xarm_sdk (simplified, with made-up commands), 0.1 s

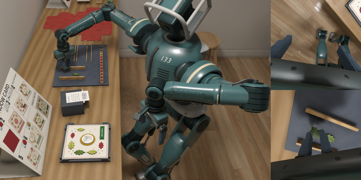R 359 -542 61, -1 -1 -100, -99 -13 1, 19. L 323 263 259, 0 0 -100, 0 -100 0, 110. Base. Camera 794 830 1084, -43 -63 -65, -84 53 4
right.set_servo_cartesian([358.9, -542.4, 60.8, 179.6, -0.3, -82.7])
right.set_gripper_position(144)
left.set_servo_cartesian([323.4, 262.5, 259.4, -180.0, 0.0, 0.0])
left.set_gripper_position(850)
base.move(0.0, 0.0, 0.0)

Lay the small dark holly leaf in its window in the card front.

right.set_servo_cartesian([372.6, -502.7, 96.4, 179.6, -0.2, -86.8])
right.set_gripper_position(0)
left.set_servo_cartesian([323.2, 262.6, 259.1, -180.0, 0.0, 0.0])
base.move(0.0, 0.1, 0.0)
